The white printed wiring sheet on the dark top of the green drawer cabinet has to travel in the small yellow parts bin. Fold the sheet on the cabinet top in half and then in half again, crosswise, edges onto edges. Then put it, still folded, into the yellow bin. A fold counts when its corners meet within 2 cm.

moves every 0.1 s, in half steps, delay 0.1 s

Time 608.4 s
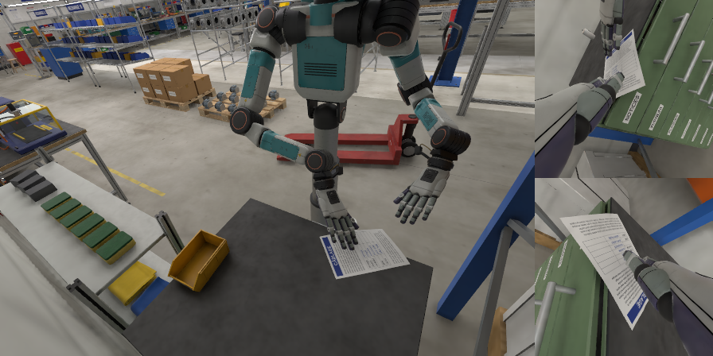C538 R532665378479597489547500412026t556604574i527640593m504651596r483641593l461621581e471605459 L604658384512597480584500555026t556396574i527360592m504351597r482358593l461379580e629601484

R450502479500464498500m500499501
R449502477500464498500
R451502477502464500500
R455502476502464500500
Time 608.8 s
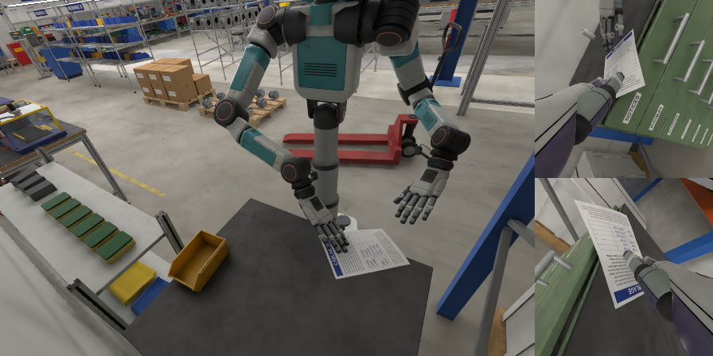C538 R521666373483597483570500429026t556604574i527640593m504650597r483641593l461621581e459595455 L604658384512597480584501555026t556396574i527360592m504351597r482358593l461379580e629601484

R457502473500464500500
R456502471500466500500e490446459 L501520498500502500500e512498491
R461502472502468500500e501468471 L502556491501504498500e525498474
R465502473502468500500 L500582490501506498500
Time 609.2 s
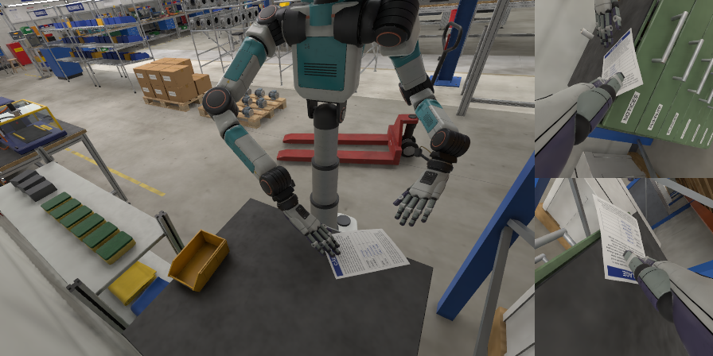C538 R511667367488597480587501450026t556604574i527640593m504650597r483641593l461621581e454581445 L604662384512597480584500554026t556396574i527360592m504351597r482358593l461379580e631601483

R466500469500466500500 L496592491500506500500
R473506473500468498500 L490584494
R485522487500482498500 L494546499
R498534499 L498512500
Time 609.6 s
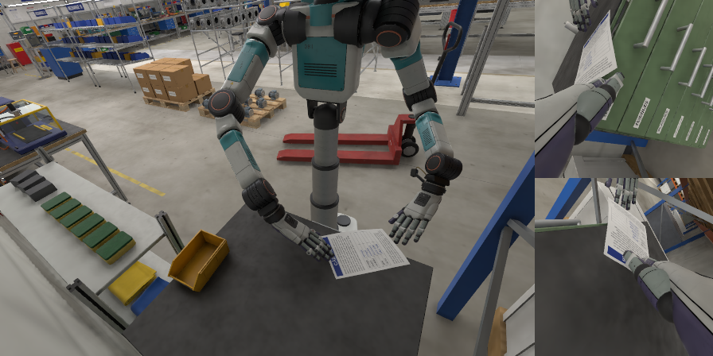C538 R505668360494597478596500471026t556604574i527640593m504650597r483641593l461621581e459583443 L602680382512597481586499551026t556396574i527360592m504351597r482358593l461379580e631604476

R499530502 L500500502
R497520505
L500498502
L498500499
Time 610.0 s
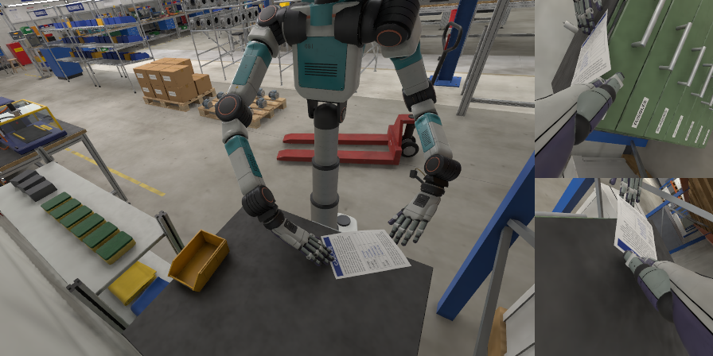C538 R505673361495597477596498472028t556604574i526642590m503651595r483641593l461621581e464588443 L603680382512597480586500551026t556396574i527360592m504351597r482358593l461379580e631604476

Rm501498503 L500500498
Ri501497504
Ri501496505m501497504
Ri501496506
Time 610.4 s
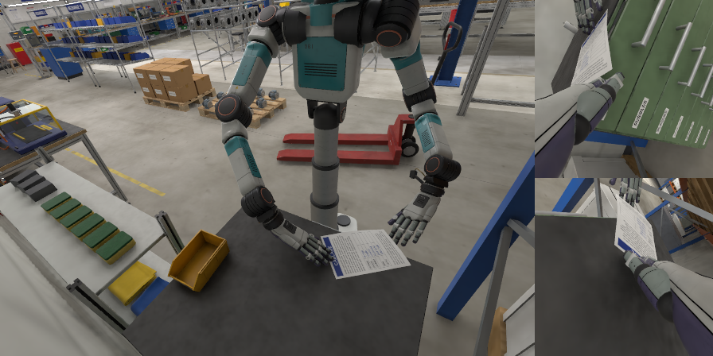C538 R504673360495597477596498472028t556604574i526642589m504652595r483641593l461621581e464588443 L603680382512597480586500551026t556396574i527360592m504351597r482358593l461379580e631605475

R499506502i501495506m501496504
Ri501495506 L497500497
Ri501495506m501496504 L482500484500504500500
Ri501495506m501496504 L468494477500506500500
L467476483e486512491
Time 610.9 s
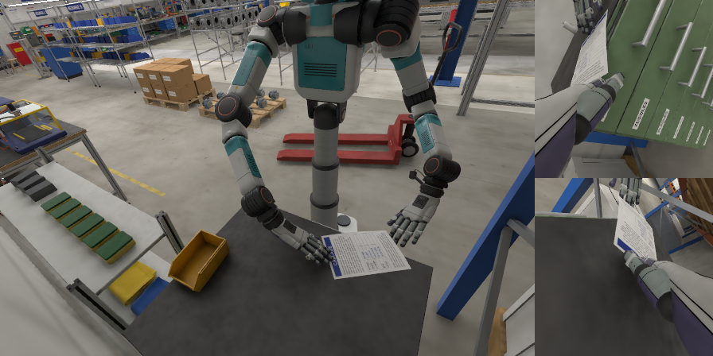C538 R505673360496597477596498472027t556604574i526641591m504650596r483641593l461621581e464588443 L601681380512597480587500550026t556396574i527360592m504351597r482358593l461379580e630605474

Ri501494506m501497504 L471454492e487506505
Ri501494506m501497504 L476438495e497500507
L480432492e502498501
Ri501495506 L476430487e501500494
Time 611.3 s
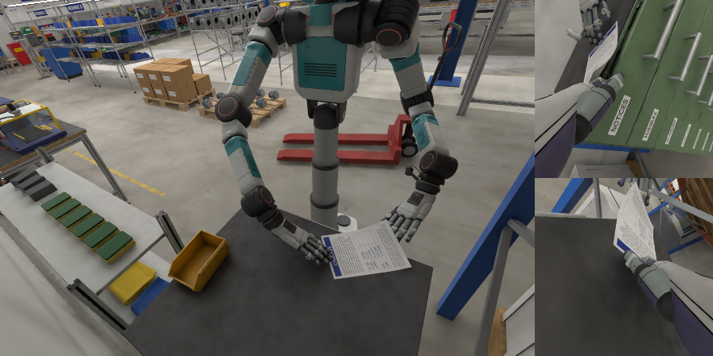C538 R505673360496597477596497472026t556604574i527641591m504650597r483641593l461621581e464588443 L594672378512597480587500549026t556396574i527360592m504351597r482358593l461379580e628607473

L468432485500500498500e495508487
Ri502495507 L458432487502500489500e486518477
Rm502497504 L446434488504500481500e476526460
L437442486504500474500e464534445
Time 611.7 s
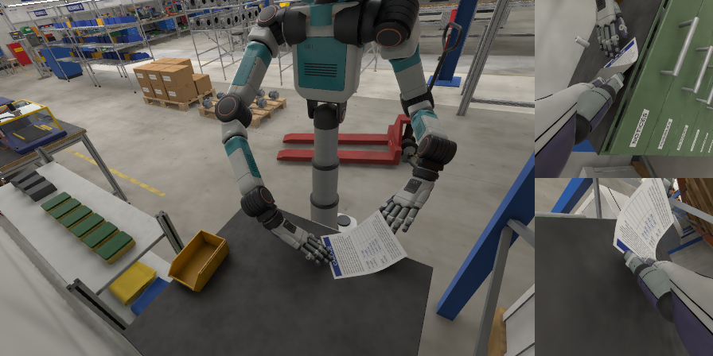C538 R505673360496597477596497472026t556604574i527641592m504649597r483641593l461621581e464588443 L587656375515597480587496549026t556396574i527360592m504351597r482358593l461379580e627609471

L431452488505500470500e453538431
Ri501496505 L425468489505500470500e446536427
Rm501498502 L423484489503500470500e438532428
Ri501496504 L428500490504500472500
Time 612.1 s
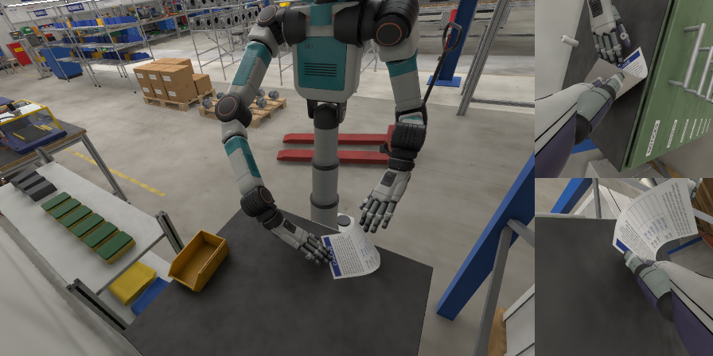C538 R505673360496597477596497472025t556604574i527640593m505649598r483641593l461621581e464588443 L573646373536592483584476548026t556396574i527360592m504351597r482358593l461379580e617616456

Ri501496504 L432516489503500479500
Ri501496504m501499502 L440536492501502487500e475508455
Ri501496504 L455542494501502494500e495500468
L481526496e497500486
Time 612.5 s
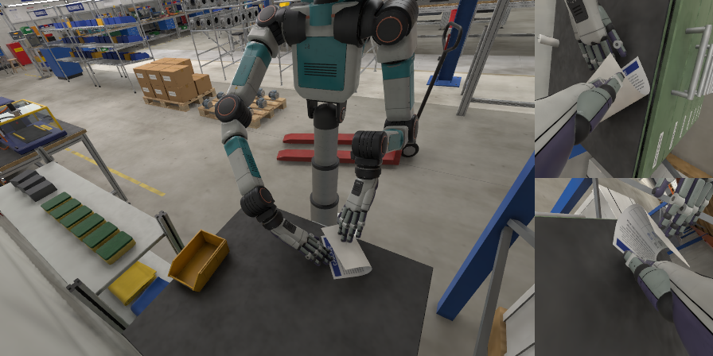C538 R505673360496597477596497472026t556604574i527641592m504650597r483641593l461621581e464588443 L558649371551585485579461548026t556396574i527360592m504351597r482358593l461379580e606621444

Ri501494506m501498502
Rm501499501 L501500504
R497508503m501499501
hold
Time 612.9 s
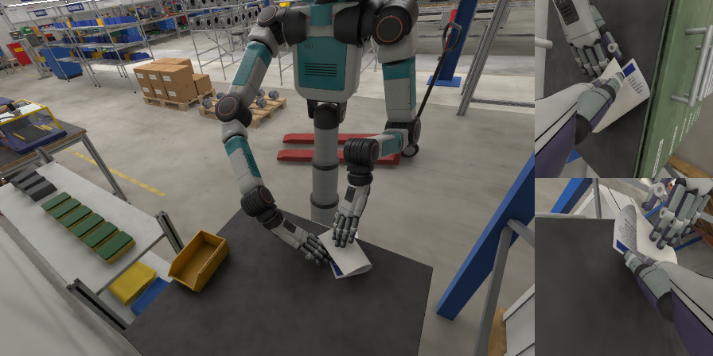C538 R505673361496597477596497472026t556604574i527640592m505650597r483641593l461621581e464588444 L556652371552584485579460547026t556396574i527360592m504351597r482358593l461379580e606621442

Rm501498502
R499508502i501494507m501497503
L501500504
R497508503i501495506m500497502 L499502513
